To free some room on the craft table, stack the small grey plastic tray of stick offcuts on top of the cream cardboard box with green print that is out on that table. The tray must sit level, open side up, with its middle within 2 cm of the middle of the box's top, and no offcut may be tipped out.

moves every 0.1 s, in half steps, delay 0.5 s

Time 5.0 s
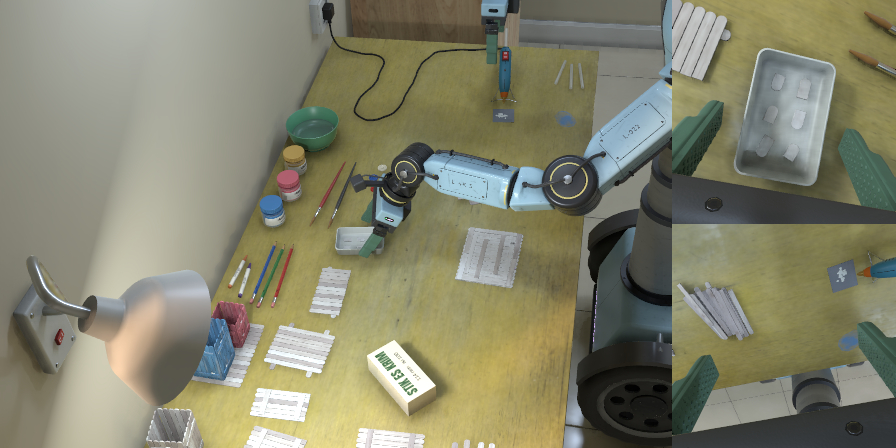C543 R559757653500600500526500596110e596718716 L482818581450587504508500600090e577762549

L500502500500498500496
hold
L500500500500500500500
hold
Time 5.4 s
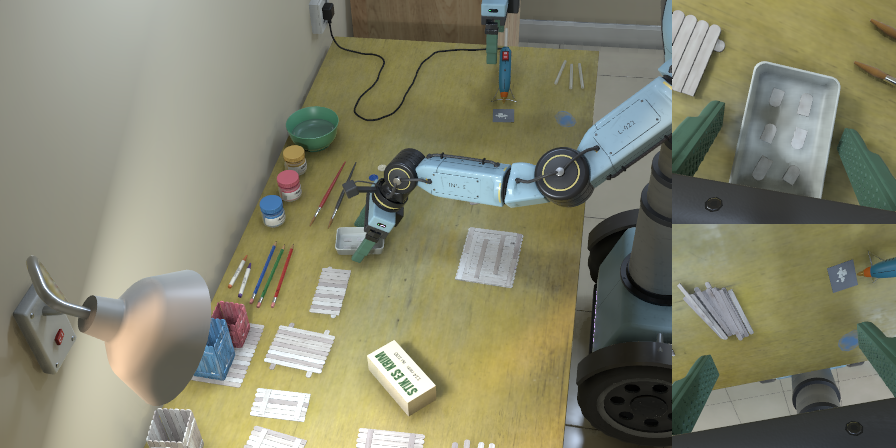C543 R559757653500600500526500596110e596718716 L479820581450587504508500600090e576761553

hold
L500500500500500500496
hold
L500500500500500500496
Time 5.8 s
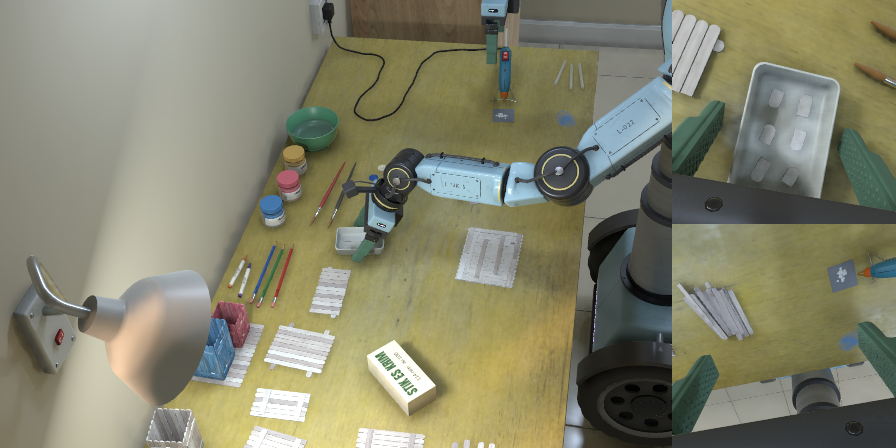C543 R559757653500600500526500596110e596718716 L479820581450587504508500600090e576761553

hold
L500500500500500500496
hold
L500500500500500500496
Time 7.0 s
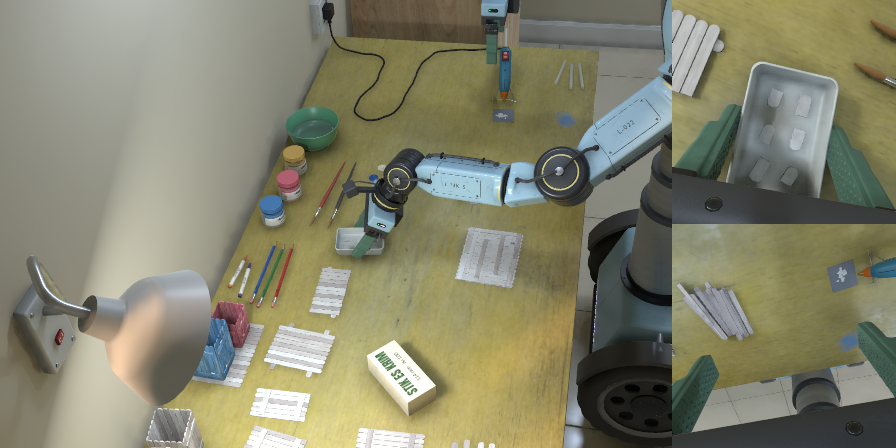C543 R559757653500600500526500596110e596718716 L479820581450587504508500600066e576761553

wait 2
L500496500
L500494500
L500490500
L501484498
L500480496
L502476492500498500500
L502472486500496500500
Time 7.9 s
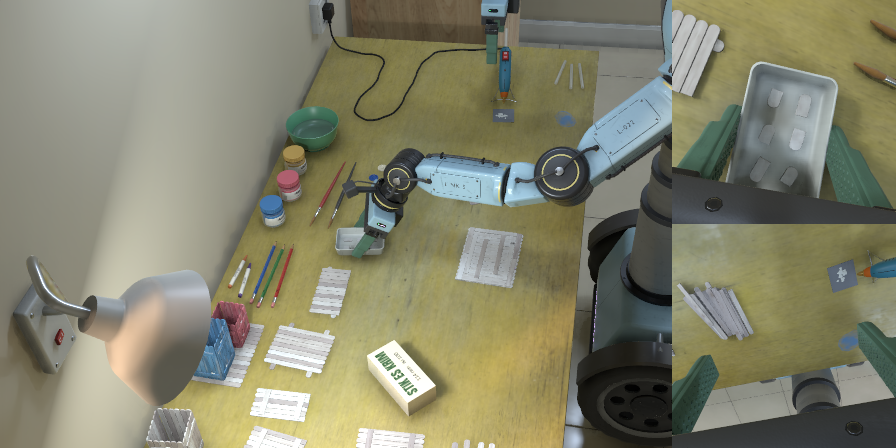C543 R559757653500600500526500596110e596718716 L479820581450587504508500600064e576761553

L503470479500496500500
L504468473500496500500
L505470465500494500500e505486467
L506472459500492500500
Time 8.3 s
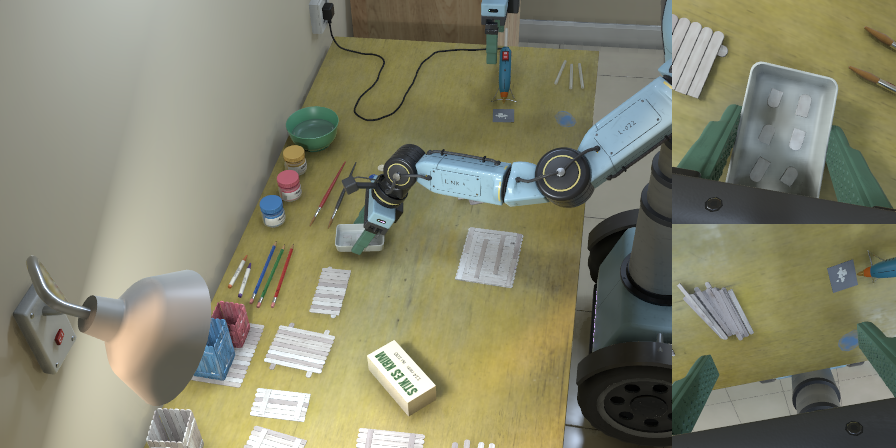C543 R559757653500600500526500596110e596718716 L480816580450587504507500600064e576760550

L508474455500490500500
L509476449501490498500
L509476443501488498500
L510476441500488500500
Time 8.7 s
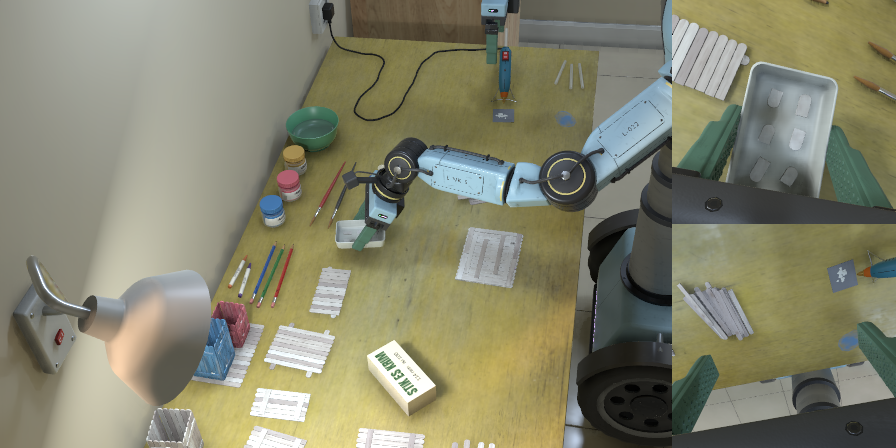C543 R559757653500600500526500596110e596718716 L480809575450587502504500600064e577758544

L511478439500488500500
L508482435500488500500
L507486433500486500500
L511488430500486500500
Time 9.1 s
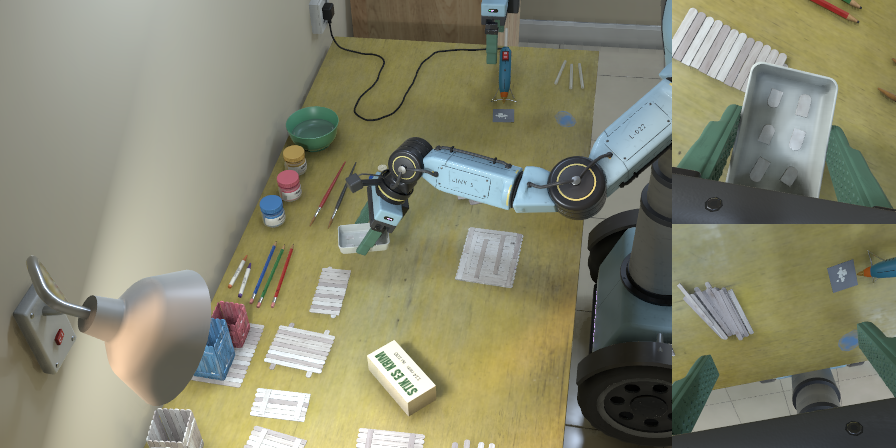C543 R559757653500600500526500596110e596718716 L483803563450587498495500600064e579756537

L513490429500486500500
L512492428500486500500
L511492430500486500500
L511494430500486500500
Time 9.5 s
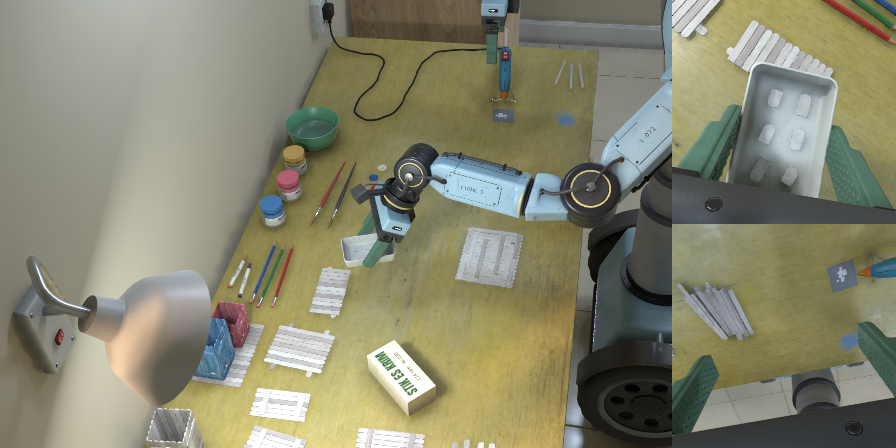C543 R559757653500600500526500596110e596718716 L485799550451587494487500599064e583753529

L511496430498486499500
L511496434498486499500e513484477
L513498435500486500500
L513500435500486500500
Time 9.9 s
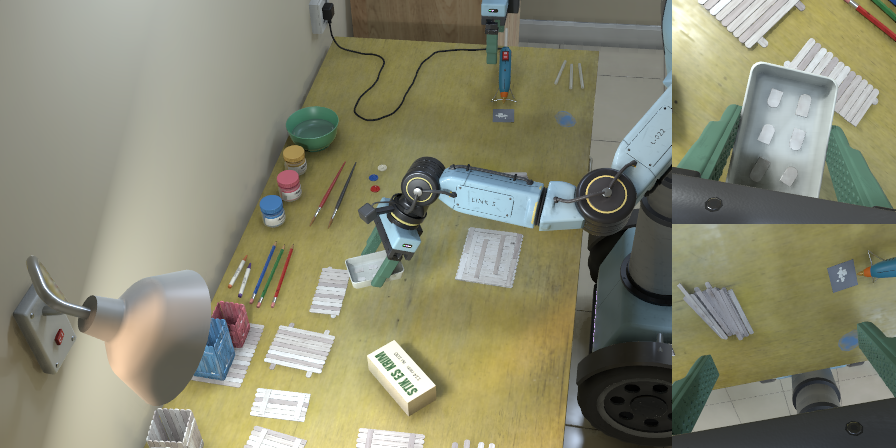C543 R559757653500600500526500596110e596718716 L487797535452587488476500597064e587751523

L512502437500488500500
L511504439499488502500
L509506443499488502500
L509506449500490500500
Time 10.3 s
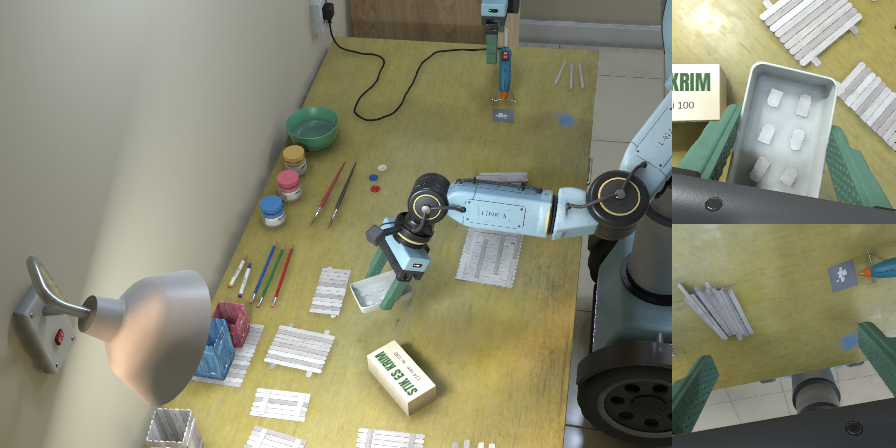C543 R559757653500600500526500596110e596719716 L490796520453587483466500594064e590748518

L509508453500492500500
L508510460500492500500
L507512466500492500500
L505512471500494500500
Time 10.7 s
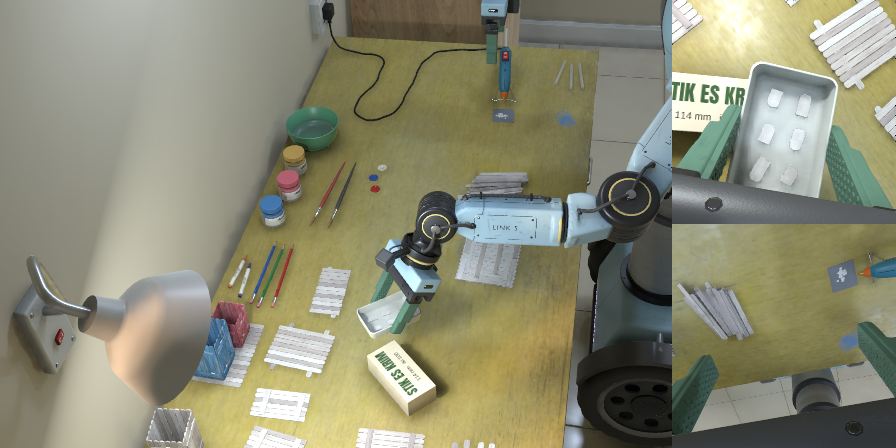C543 R559757653500600500526500596110e596719716 L493797504455586478456500590064e592747515

L504514478498494499500
L502514486
L502514490500498500500
L501510494
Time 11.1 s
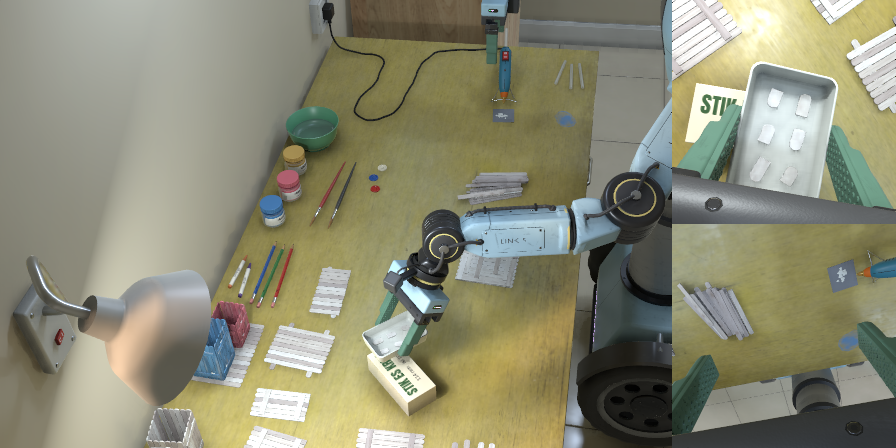C543 R559757653500600500526500596110e596719716 L494799496456587476451500587064e593746514

L499506497
hold
hold
hold
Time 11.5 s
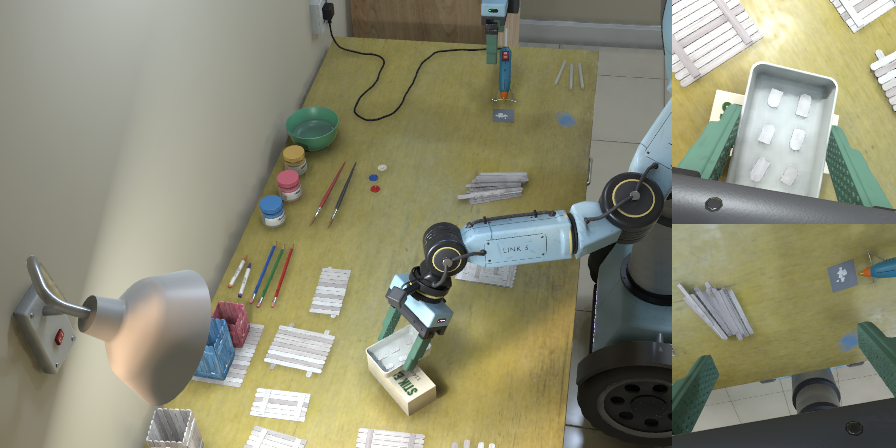C543 R559757653500600500526500596110e596719716 L495802491458587474448500585064e592747515

L500502500
L499504502
L499510502
L499514502
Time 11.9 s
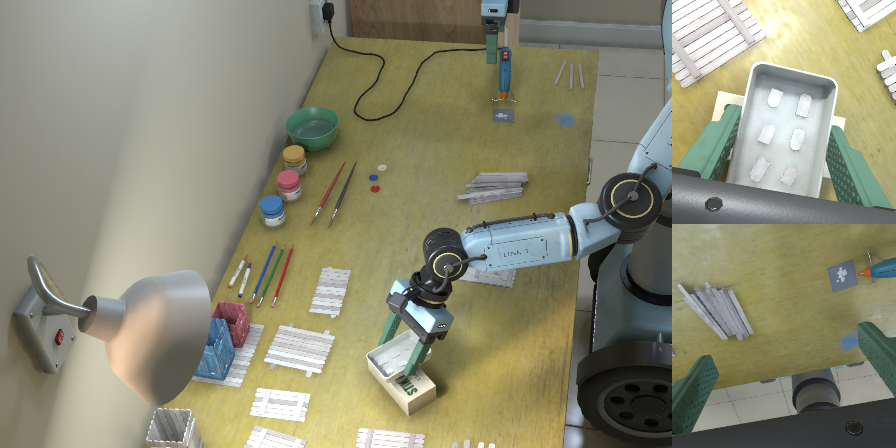C543 R559757653500600500526500596110e596719716 L495803491457587474448500585064e592748516

L500518500
L500520500
L500518500
L502514501
L502510501
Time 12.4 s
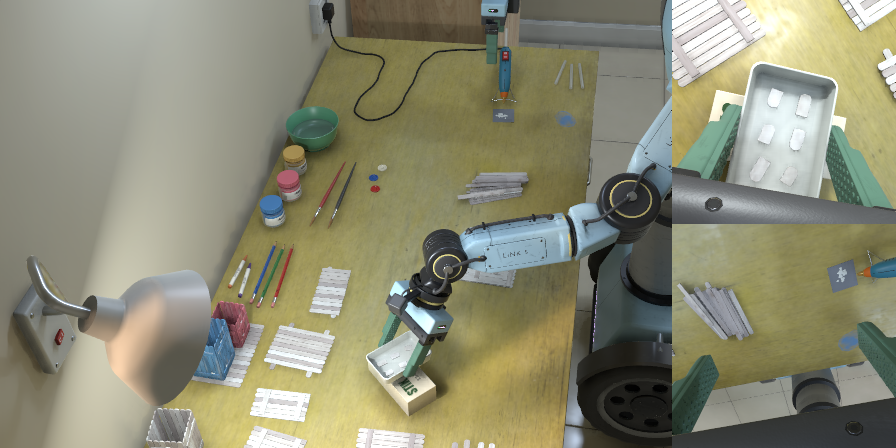C543 R559757653500600500526500596110e596719716 L495805491458587474447500585064e591748516

L500508500
hold
hold
hold
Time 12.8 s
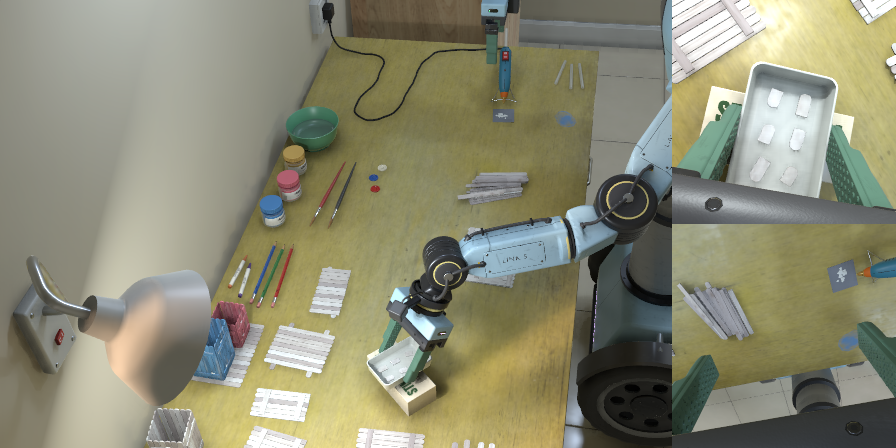C543 R559757653500600500526500596110e596719716 L495809491458587474447500585064e591750517

hold
L500502500500500500526
hold
hold
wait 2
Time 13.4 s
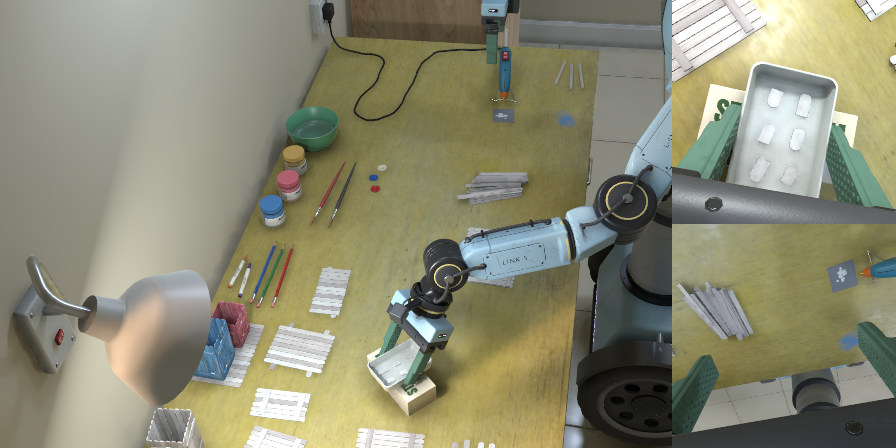C543 R559757653500600500526500596110e596719716 L495810491457587474448500585064e591750518

hold
L502498501
L505494503
L510486507500500500503
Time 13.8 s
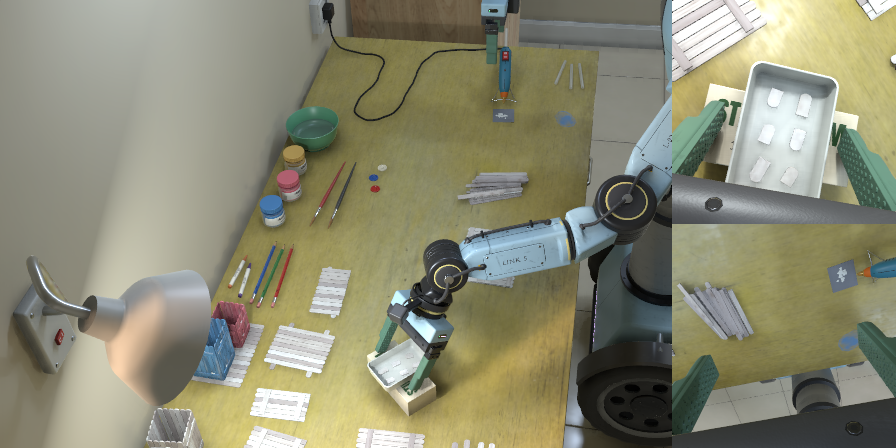C543 R559757653500600500526500596110e596719716 L495810491457587474448500585090e591750518

L515480509
L523472513500500500503
L530464516
L535458519500500500504
L537454524
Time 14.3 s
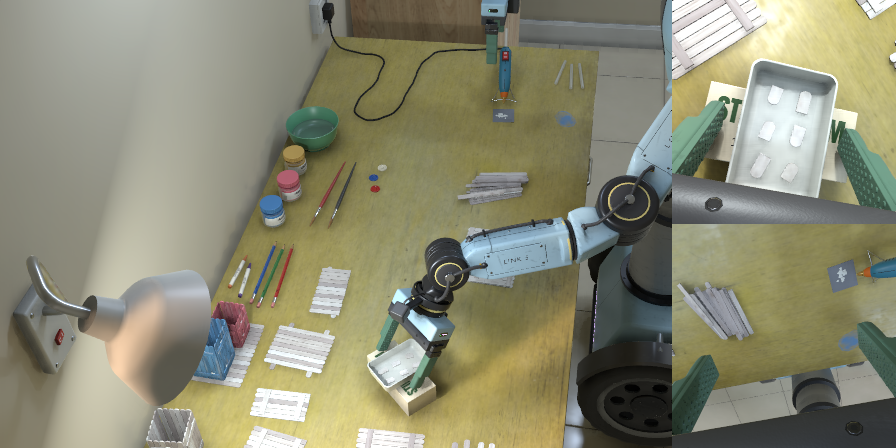C543 R559757653500600500526500596110e596719716 L496809492457587474448500585093e593750516

L538454527501500498504
L539452525e531448468
L538454522502500501503
L533458520
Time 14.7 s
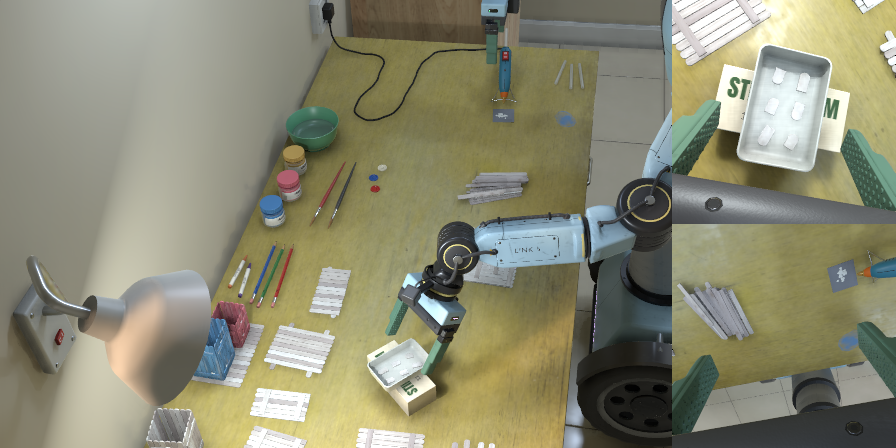C543 R559757653500600500526500596110e596719716 L503801495457586473447500585100e600745508

L527462517501500498500
L524468516
L519478511501500498503
L513484506
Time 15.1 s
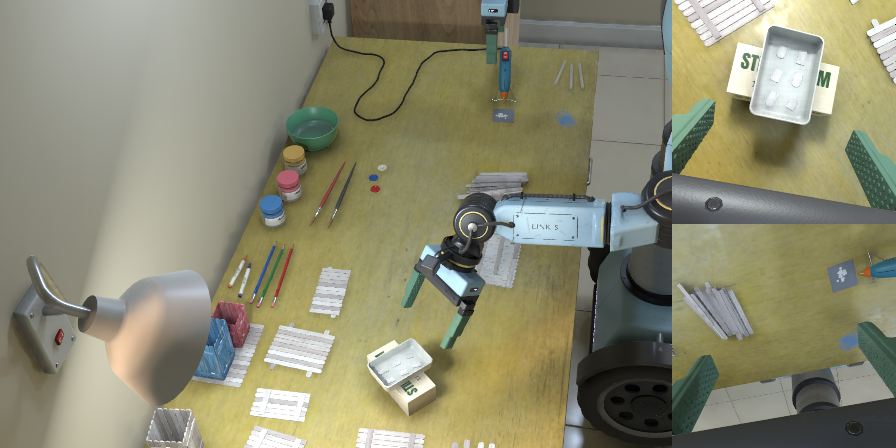C543 R559756653500600500526500596110e596718716 L511790501457586473447500585107e607734501

L507492503
hold
hold
hold
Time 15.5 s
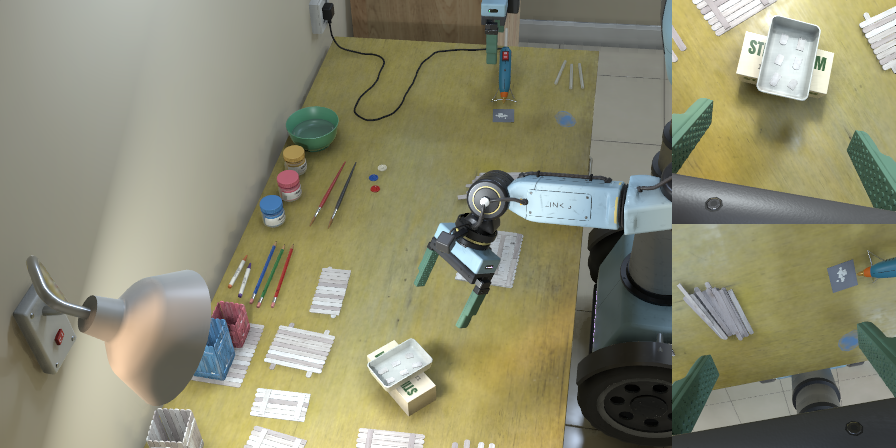C543 R559757653500600500526500596110e596718716 L517783505458587473447500585110e610726498

hold
hold
hold
hold
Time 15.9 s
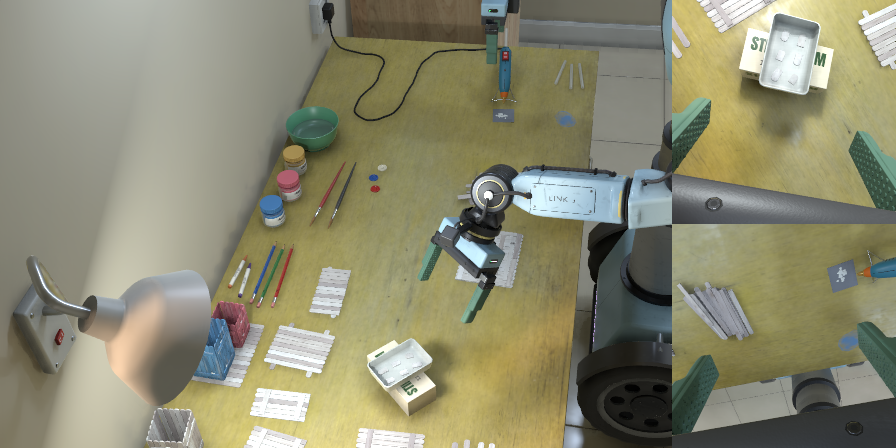C543 R559757653500600500526500596110e596718716 L518783505458587474447500585110e611724498

hold
hold
hold
hold
